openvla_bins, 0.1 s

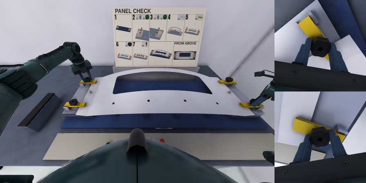R 643 60 497, 1 71 71, 83 -40 39, 35. L -348 -85 640, 0 70 72, 74 -49 47, 35. Base. Head 0 46. Camera 495, 0 -70 -72

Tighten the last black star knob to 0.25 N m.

128 128 128 128 158 159 0 128 128 128 128 158 158 1 128 128 128 128 128
